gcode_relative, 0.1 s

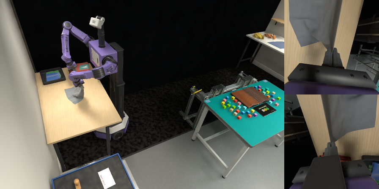R 309 -141 976, -31 19 -93, 94 -11 -34, 2. L 342 123 973, -35 -20 -91, -93 12 34, 6. Base. Camera 761 1651 2219, -47 -60 -65, -83 56 8

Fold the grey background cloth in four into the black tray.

T1 G91 G1 X-6.7 Y0.7 Z-8.4 A0.3 B0.8 C-0.1 S0.0
T2 G91 G1 X-6.0 Y0.4 Z-8.1 A0.3 B0.7 C0.0 S0.0
